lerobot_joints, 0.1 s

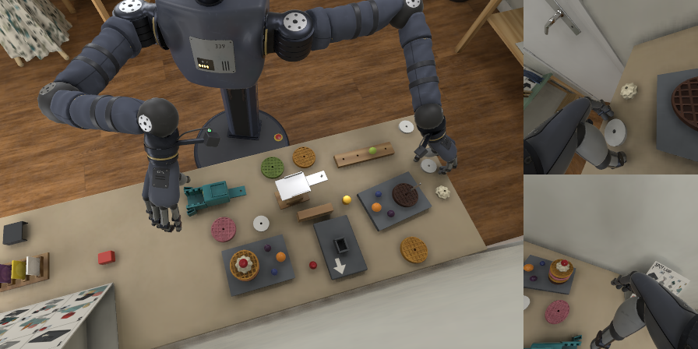R joints 98 15 -73 91 -118 99 -110, 568 9 261, 0 0 -100, 100 0 0, 96, tips 15 -12 123, 21 106 124, 4 106 125, -13 107 122, -28 104 102. L joints 85 116 -104 101 51 -55 73, 272 716 15, 0 0 -100, -34 -94 0, 68, tips 15 -6 124, 24 -88 125, 6 -88 125, -10 -40 66, -21 -39 60. Torso joints 603. Camera 746 233 932, -37 -6 -92, -13 99 -2
{"right_j1.pos": 98.1, "right_j2.pos": 14.6, "right_j3.pos": -73.1, "right_j4.pos": 91.4, "right_j5.pos": -118.0, "right_j6.pos": 98.6, "right_j7.pos": -109.6, "right_grip.pos": 100, "right_thumb_x.pos": 14.9, "right_thumb_y.pos": -11.9, "right_thumb_z.pos": 123.1, "right_index_x.pos": 21.1, "right_index_y.pos": 105.6, "right_index_z.pos": 124.2, "right_middle_x.pos": 3.9, "right_middle_y.pos": 106.2, "right_middle_z.pos": 125.3, "right_ring_x.pos": -12.6, "right_ring_y.pos": 106.7, "right_ring_z.pos": 121.6, "right_little_x.pos": -28.2, "right_little_y.pos": 104.3, "right_little_z.pos": 102.2, "left_j1.pos": 85.3, "left_j2.pos": 115.9, "left_j3.pos": -104.2, "left_j4.pos": 101.3, "left_j5.pos": 51.0, "left_j6.pos": -54.9, "left_j7.pos": 73.1, "left_grip.pos": 70, "left_thumb_x.pos": 15.0, "left_thumb_y.pos": -5.5, "left_thumb_z.pos": 124.4, "left_index_x.pos": 23.8, "left_index_y.pos": -88.1, "left_index_z.pos": 125.4, "left_middle_x.pos": 6.4, "left_middle_y.pos": -88.2, "left_middle_z.pos": 125.1, "left_ring_x.pos": -10.0, "left_ring_y.pos": -40.2, "left_ring_z.pos": 66.2, "left_little_x.pos": -21.5, "left_little_y.pos": -39.2, "left_little_z.pos": 59.6, "t1.pos": 602.6}

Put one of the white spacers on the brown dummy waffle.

{"right_j1.pos": 98.1, "right_j2.pos": 14.5, "right_j3.pos": -73.1, "right_j4.pos": 91.3, "right_j5.pos": -118.0, "right_j6.pos": 98.6, "right_j7.pos": -109.6, "right_grip.pos": 100, "right_thumb_x.pos": 14.9, "right_thumb_y.pos": -11.9, "right_thumb_z.pos": 123.1, "right_index_x.pos": 21.1, "right_index_y.pos": 105.6, "right_index_z.pos": 124.2, "right_middle_x.pos": 3.9, "right_middle_y.pos": 106.2, "right_middle_z.pos": 125.3, "right_ring_x.pos": -12.6, "right_ring_y.pos": 106.7, "right_ring_z.pos": 121.6, "right_little_x.pos": -28.2, "right_little_y.pos": 104.3, "right_little_z.pos": 102.2, "left_j1.pos": 85.3, "left_j2.pos": 115.9, "left_j3.pos": -104.4, "left_j4.pos": 101.2, "left_j5.pos": 51.1, "left_j6.pos": -54.8, "left_j7.pos": 73.1, "left_grip.pos": 61, "left_thumb_x.pos": 15.0, "left_thumb_y.pos": -13.5, "left_thumb_z.pos": 124.4, "left_index_x.pos": 23.8, "left_index_y.pos": -80.1, "left_index_z.pos": 125.4, "left_middle_x.pos": 6.4, "left_middle_y.pos": -80.4, "left_middle_z.pos": 125.1, "left_ring_x.pos": -10.0, "left_ring_y.pos": -40.2, "left_ring_z.pos": 65.9, "left_little_x.pos": -21.2, "left_little_y.pos": -38.5, "left_little_z.pos": 59.6, "t1.pos": 602.5}
